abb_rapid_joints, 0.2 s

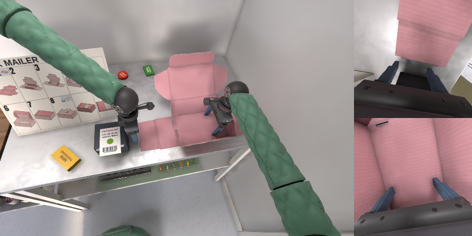R joints 49 18 -64 74 65 -88 -91, 801 7 17, -19 17 -97, 67 75 0, 100. L joints 79 52 -122 119 61 -59 37, 555 251 28, 0 0 -100, -65 -76 0, 72. Torso joints 910. Base. Camera 348 -74 689, 47 28 -84, 58 -81 6
T_ROB_R: MoveAbsJ [48.9,18.1,-64.4,74.1,64.6,-87.8,-91.2], vmax, fine, tool0;
T_ROB_R: g_MoveTo 99.9;
T_ROB_L: MoveAbsJ [79.0,52.0,-122.0,118.5,60.7,-59.2,36.5], vmax, fine, tool0;
T_ROB_L: g_MoveTo 72.0;
Set_torso [909.7];
Set_base [0.0,0.0,0.0];

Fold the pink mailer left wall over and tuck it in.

T_ROB_R: MoveAbsJ [48.5,17.8,-64.7,73.1,64.4,-87.1,-91.9], vmax, fine, tool0;
T_ROB_L: MoveAbsJ [78.2,51.5,-122.0,116.9,60.7,-58.4,35.8], vmax, fine, tool0;
Set_base [0.1,0.0,0.0];
